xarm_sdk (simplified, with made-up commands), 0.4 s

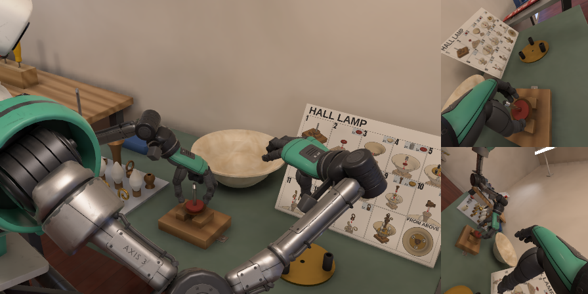R 494 -338 992, 34 47 -81, 0 87 50, 96, tips 15 -12 123, 21 106 124, 4 106 125, -13 107 122, -28 104 102. L 491 -68 813, -3 -4 -100, -74 68 -1, 45, tips 16 -16 124, 24 -76 126, 6 -76 126, -10 -43 56, -22 -42 51. Base. Camera -200 -813 1504, 64 61 -47, 69 -72 1
right.set_servo_cartesian([494.0, -338.5, 991.8, 148.4, 17.0, 169.5])
right.set_gripper_position(850)
right.move_thumb(15.0, -12.0, 123.1)
right.move_index(21.1, 105.7, 124.2)
right.move_middle(4.0, 106.2, 125.3)
right.move_ring(-12.5, 106.7, 121.6)
right.move_little(-28.1, 104.4, 102.2)
left.set_servo_cartesian([491.0, -67.9, 813.5, -179.7, -2.7, -132.5])
left.set_gripper_position(399)
left.move_thumb(15.9, -16.1, 124.4)
left.move_index(24.4, -76.3, 125.7)
left.move_middle(6.1, -75.8, 125.6)
left.move_ring(-10.4, -43.1, 55.6)
left.move_little(-22.1, -41.9, 50.7)
base.move(0.0, 0.0, 0.0)

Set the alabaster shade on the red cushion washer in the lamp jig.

right.set_servo_cartesian([493.8, -338.4, 992.0, 148.4, 17.0, 169.5])
right.move_index(21.1, 105.6, 124.3)
right.move_middle(3.9, 106.2, 125.3)
right.move_ring(-12.6, 106.7, 121.6)
left.set_servo_cartesian([490.3, -69.2, 896.9, -179.8, -2.7, -132.5])
left.set_gripper_position(512)
left.move_thumb(15.4, -11.2, 124.4)
left.move_index(23.9, -83.1, 125.7)
left.move_middle(6.1, -83.6, 125.7)
left.move_ring(-10.4, -41.0, 61.2)
left.move_little(-21.2, -39.9, 56.5)
base.move(0.1, 0.0, 0.0)
